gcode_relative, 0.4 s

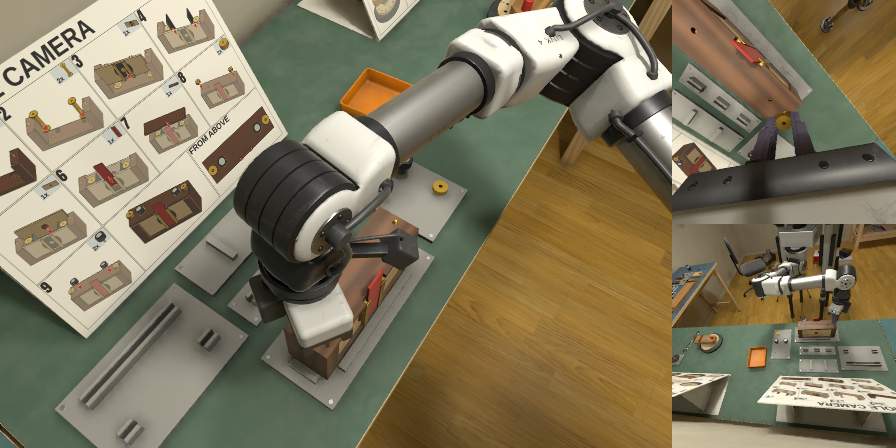R 560 320 122, 0 0 -100, -98 21 0, 21. Camera 381 416 636, 43 -31 -85, -58 -81 1

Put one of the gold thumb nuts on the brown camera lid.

G91 G1 X0.0 Y-1.3 Z-8.1 A0.0 B0.0 C0.0 S14.8
